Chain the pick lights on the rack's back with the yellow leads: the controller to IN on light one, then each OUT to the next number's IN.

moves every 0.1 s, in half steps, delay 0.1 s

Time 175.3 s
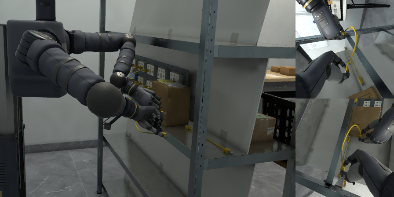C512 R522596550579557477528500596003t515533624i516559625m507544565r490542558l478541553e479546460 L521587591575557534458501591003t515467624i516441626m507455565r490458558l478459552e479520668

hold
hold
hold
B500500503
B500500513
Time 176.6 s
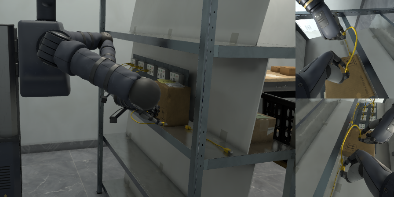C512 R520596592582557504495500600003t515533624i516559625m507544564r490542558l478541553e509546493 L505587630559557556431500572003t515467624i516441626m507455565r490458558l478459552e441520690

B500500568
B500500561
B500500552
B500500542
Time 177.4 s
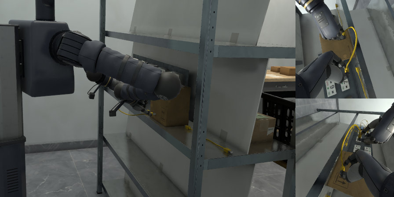C512 R510596621578557524471500596003t515533624i516559625m507544564r490542558l478541553e523546522 L486587655544557569415501553003t515467624i516441626m507455565r490458558l478459552e409520696

hold
hold
R498500501
hold
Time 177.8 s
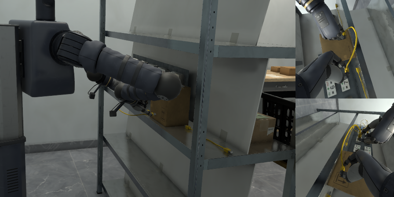C512 R510596621578557524471500596003t515533624i516559625m507544564r490542558l478541553e523546522 L486587654544557569415500553003t515467624i516441626m507455565r490458558l478459552e409520696

hold
R483480538 L508488543500510500500
R469462576500498500500 L516474586500520500500
R464458597500496500500t502508498m500500501e502492602 L514470607499524498500t502491497i501509497
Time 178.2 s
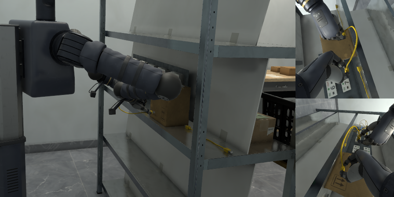C512 R507592628578557524470500595003t515533624i516559625m507544564r490542558l478541553e523546531 L489585663549557566419500559003t515467624i516441626m507455565r490458558l478459552e400516700

R467460599t502507499i501494499e498486602 L510470609497526499500t502490497i502510497m500500499r500499499e396476521
R476460595500498500500e492486596 L511466602498526501500t502488497i502512496m500500498l500499499
R484458593501496502500t501506498e487482589 L514464594500524500500t502487496i502513495r500499498
R495458597t500507497i501491497m500500499e485476581 L514466589500524500500t502486496i502514495
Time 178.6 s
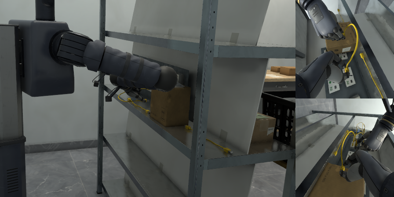C512 R501584650578558526468500595003t516534624i516560626m507544565r490542558l478541553e521543553 L491578685560557555432501573003t515466624i516441626m507455564r490457557l478458552e381510702

R501458600502498499500t500509497i501490497m500501499r500500499l501500499e481474579 L510470591499524498500t501487496i502513496
R506460600502496499500t500510497i501489496m500501498r500501498e478476572 L510472591499522498500t501486495i502514495
R511460597t501512496i502488496l500501499e477472565 L510472587498520501500t501487496i502513496
R517460597t501513496i502487496 L515472580500518500500t501492498i501508498
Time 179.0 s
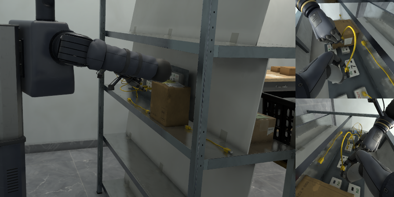C512 R501576670577557527467500594003t515534624i516559626m507545564r490543557l479541552e518539565 L493572703568557546444501583003t515466624i516441626m507455563r490457556l478458551e377507702

R521462595503496501500t501514495i502487495 L516476577500516500500t501494498i501507498
R522462597i502486495 L515476575500516500500m500500501r500501501l501501501
R523464598l500500499 L519476573500516500500
R522464601500498500500 L518480572500516500500m500500502
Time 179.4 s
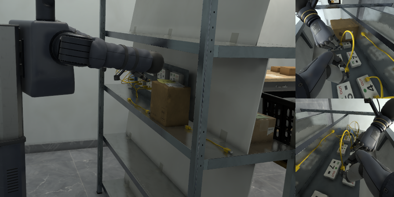C512 R506566694577558529465499594003t515534623i516558626m507545563r490543556l478542551e508532584 L497566722574557535456502590004t515467624i516441626m507455564r490458557l478459552e384508702

R523466594 L522478565500514500500
R529482562502498499500 L529486544
R534496528e483490515 L533498521t501492498i501508498r500500501
R528500506 L525500505i501507498
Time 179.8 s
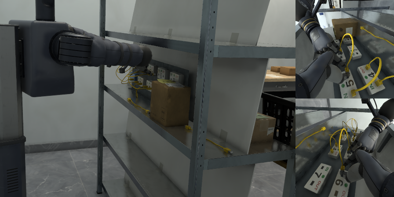C512 R510562709576558529465500594003t515534623i516558626m507545563r490543556l478542551e499528593 L502563732576557530462502593004t515467624i516441626m507455565r490458557l479459552e394511701

Rt501511497i502488496m500500499
Rt501507499i501493498
Rt501506499i501494498m499500500l501500501
Rm500500501r500500501l501499501
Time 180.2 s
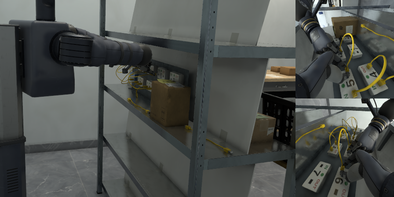C512 R513562709576557530464499593004t515533624i516559626m507545563r490543556l478542551e498527594 L504563732576557530462502592003t515467624i516441626m507455565r490458558l479459552e397512700

Rm500499502r500499501l501499502
R504502498
hold
L498500501500502500500
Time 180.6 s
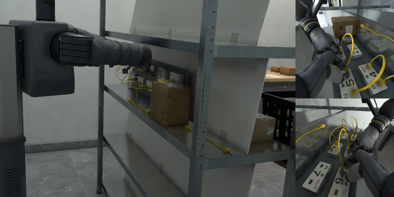C512 R513563709576557530464499593003t515533624i516559626m507544564r490542557l479541552e498528594 L505563732576557530462501592003t515467624i516441626m507455565r490458558l479459552e397512700

L498500501
hold
hold
R506500499501498502500 L505500502498502501500
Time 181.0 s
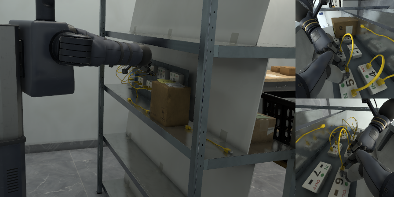C512 R513563709576557530464499593003t515533624i516559626m507544565r490542557l479541552e498528594 L504563732577557530463502593003t515467624i516441626m507455565r490458558l479459552e398512700

R512500501502496504500 L509500504498506501500
R514500502 L513500504498504501500
R511500504 L514500506
hold
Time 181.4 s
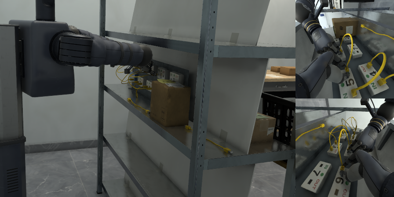C512 R515563709575558532463498593003t515533624i516559626m507544565r490542557l479541552e499528593 L506563733577558527465503594003t516467624i516441626m507455565r490458558l479459552e402514699

Lt499492498i501508497
R503500501 Lt500491498i502510497m500500499r499500499
L503500501t500493498i501508497
Rt500508497i501492498m500500501r500500501 Lt500491498i501510497m499500500
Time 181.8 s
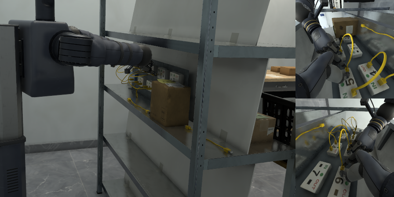C512 R515562710575558532463498593003t516533624i516559626m507544565r490542557l479541552e498528594 L507563733577558527465503594003t515467624i516441626m507455565r490458558l479459552e403515699

Rt501513496i502488496r499500500 L505500502t501484495i503516494
Rt501515495i503486495m500501499l500500499 L507500501t502476491i504523490
R507502501i503485495r500501498 L510500502t502472488i505527487m500500499r500499499
R514502502m500501498l500501499 L515500504t503470487i504530485l500499499
